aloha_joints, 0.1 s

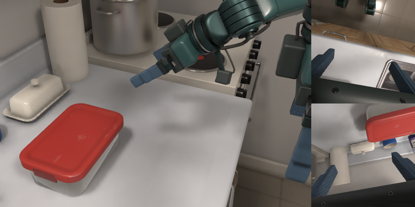R joints 135 23 -114 87 -95 64 -113, 607 -93 198, 77 0 -64, 0 100 -1, 110. L joints 140 28 -88 87 136 -115 70, 334 113 270, 0 0 -100, 0 100 0, 110. Torso joints 256. Camera 393 441 511, 28 -77 -58, -93 -36 3
[2.443, 0.493, -1.532, 1.514, 2.374, -2.008, 1.226, 1.00, 2.349, 0.396, -1.988, 1.527, -1.656, 1.113, -1.978, 1.00, 0.256]

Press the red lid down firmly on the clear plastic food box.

done
